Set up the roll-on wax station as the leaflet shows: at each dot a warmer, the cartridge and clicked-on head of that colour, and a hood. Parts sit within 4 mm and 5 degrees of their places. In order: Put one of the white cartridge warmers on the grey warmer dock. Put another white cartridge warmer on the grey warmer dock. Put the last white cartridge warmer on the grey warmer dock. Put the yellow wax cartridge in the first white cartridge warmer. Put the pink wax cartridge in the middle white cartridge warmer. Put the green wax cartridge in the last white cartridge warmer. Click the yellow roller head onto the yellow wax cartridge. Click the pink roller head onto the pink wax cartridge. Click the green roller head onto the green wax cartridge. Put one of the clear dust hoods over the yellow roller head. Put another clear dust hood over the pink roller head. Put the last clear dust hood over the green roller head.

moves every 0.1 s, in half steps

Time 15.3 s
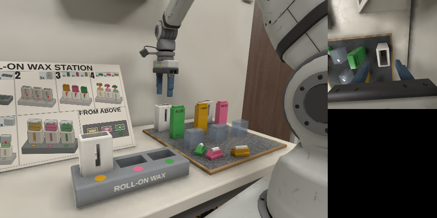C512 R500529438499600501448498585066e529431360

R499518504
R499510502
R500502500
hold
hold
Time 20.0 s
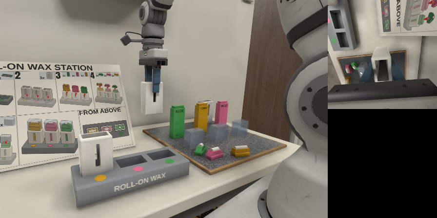C512 R489521406500600502449499586040e530419338

R485498420
R487496419500502500500
R488496415
R489498413
R489500413
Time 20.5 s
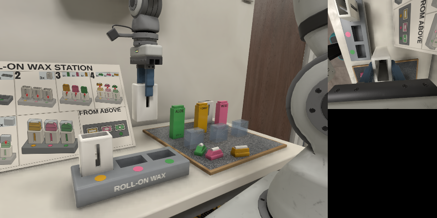C512 R486521384500600502450498587040e534414324

R489502413498502501500
R489502413
R488504415500502500500
R488510417
R490524428
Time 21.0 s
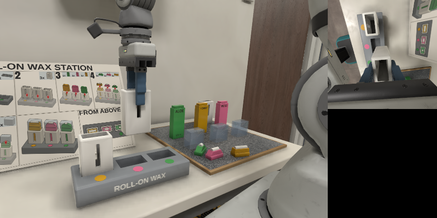C512 R482523361500600502451498587040e539411313

R492536443
R493542467
R494542486
R499532498
R502518501
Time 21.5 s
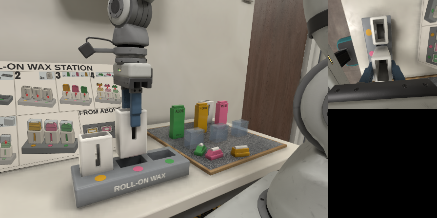C512 R481532354500600502451498587040e535412314

R502508499
hold
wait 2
R499500502
R499504502
R498508501499500502500
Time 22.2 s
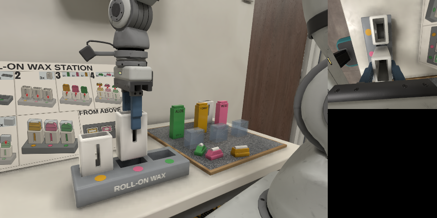C512 R481534354500600502451498587040e534412315

R498510501
R499510502
R500510500
R500510500
R500510500
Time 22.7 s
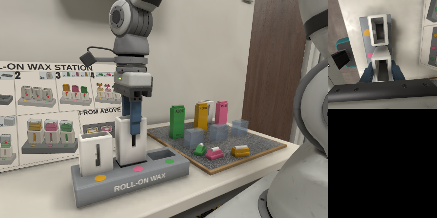C512 R481537355499600501451498587040e532413317

R500510500
R501510498
R500512500
R500512500
R500510500
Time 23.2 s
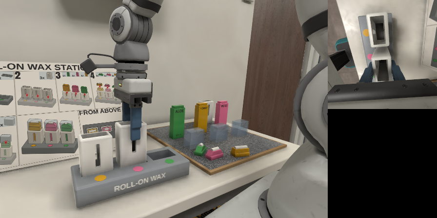C512 R481540355499600501451498587040e530414318

R500510500
R500510500
R500510500
R500508500
R500508500
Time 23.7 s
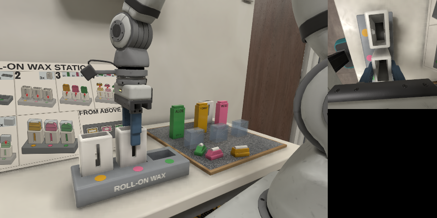C512 R481543355499600501451498587040e528415320

R500508500
R500506500
R500498500
hold
hold
hold
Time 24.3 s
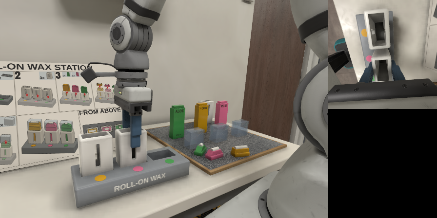C512 R481544355499600501451498587040e527415320

hold
hold
R500498500500500500526
R500500500
hold
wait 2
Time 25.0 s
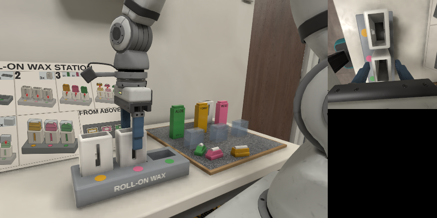C512 R481544355499600501451498587066e527415320

hold
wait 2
R500492500
R500482500
R502470501
R504458501
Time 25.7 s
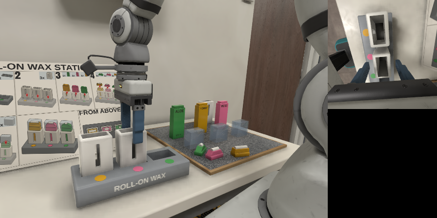C512 R481540355499600501451498587066e529414318

R503442503
R504432507
R513434525
R526446545
R537470564500498500500
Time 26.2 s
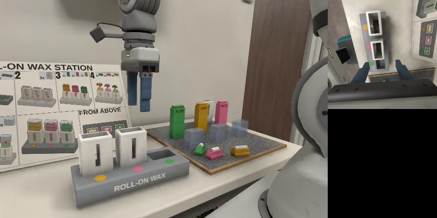C512 R485524362498600501451498587066e540411312

R545490572
R546500577
R544500576
R544500576
R546502577
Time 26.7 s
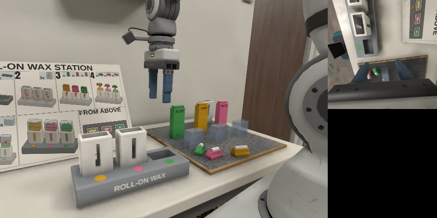C512 R497523382498600501450498587066e540412319

R548502577501498498500
R548502577
R546502577
R546502577
R546500577
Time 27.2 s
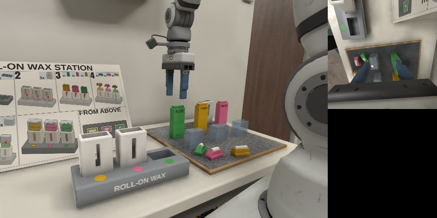C512 R510524403499600501450499586066e539415331

R546500575
R546500575502498499500
R546500577
R546498577
R546498575
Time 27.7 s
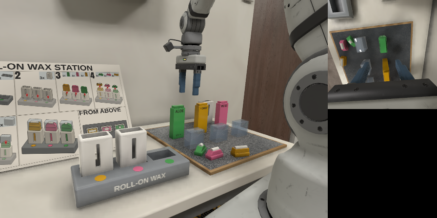C512 R522523423499600501449498586066e541420344

R546498575
R546498577
R546498577500498500500
R546496577
R546496577
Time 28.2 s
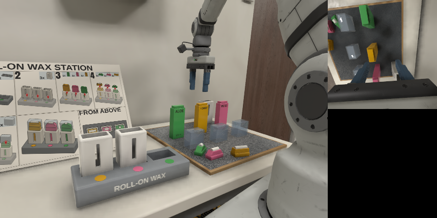C512 R535523444499600501448499585066e544428359

R544498576
R544500576
R544502576
R541508571
R534516560502498499500
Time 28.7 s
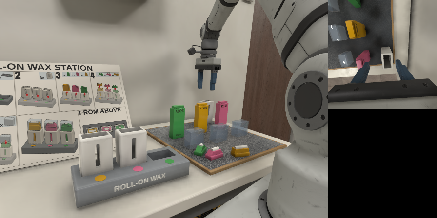C512 R546524464499600501448499585066e549440374

R523528542
R513536525
R505532510500500500500
R501522502
R500510500
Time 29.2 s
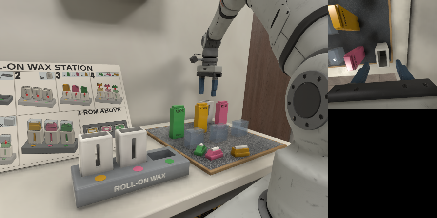C512 R549531469499600501447499585066e550447380

hold
hold
hold
R498504499
R498510499
R498520499
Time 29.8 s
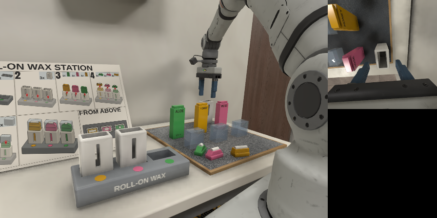C512 R549533469499600501447498585066e550448380

R498528499
R498536499
R498540501
R498538501
R498534501
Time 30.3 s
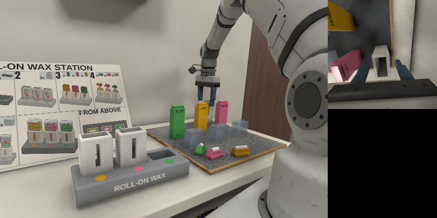C512 R548543469499600501447499585066e549451383

R498524499
R498514499
hold
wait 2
R501500498500500500460
R501500498500500500460
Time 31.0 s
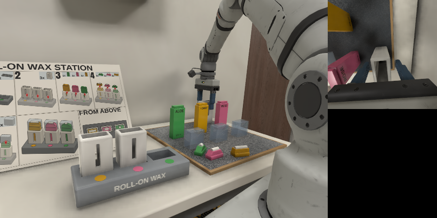C512 R548546469499600501447498585066e549452384

R500500500500500500460
R500500500500500500460
R500500500500500500460
R500498500500500500460
R500498500500500500490
R500498500500500500490
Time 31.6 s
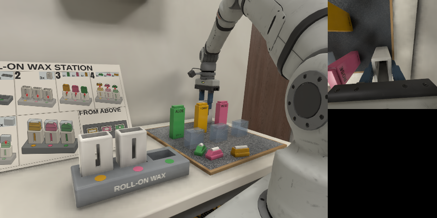C512 R548546469499600501447499585040e549452384

R500498500500500500490
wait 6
R501498498
hold
hold
hold
R500490500
R500482500
R501468498
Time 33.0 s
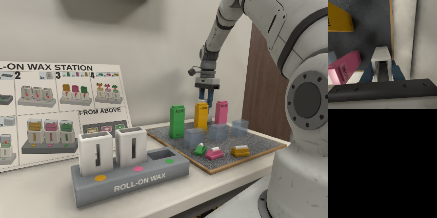C512 R548543469499600501447499585040e549452383

R501456498
R502440501
R502430501
R501420498
R499414491
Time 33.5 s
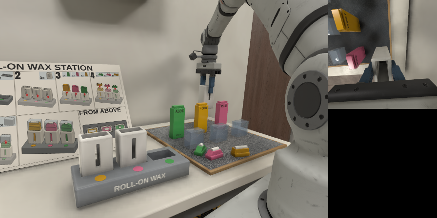C512 R548525468499600501447499585040e549447379

R491416481
R483424468500502500500
R474442448
R468462434
R463478424
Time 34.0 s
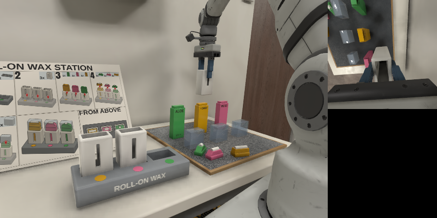C512 R542510456499600502448498585040e547434367

R462490419
R462496419500502500500
R464498420
R463498422
R465498422
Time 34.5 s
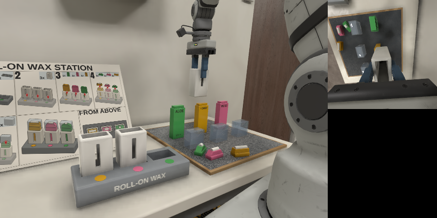C512 R531510434500600502449498586040e544422349

R467498423
R465498422
R463498422498502499500
R463498422
R466498421
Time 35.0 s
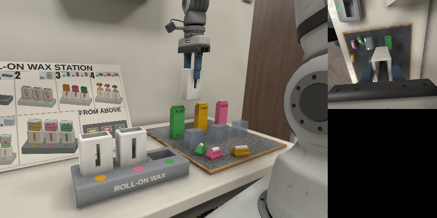C512 R522510413500600502450499586040e543415333

R466498419499500502500
R464498418
R462498417
R464498420500502500500
R463498422
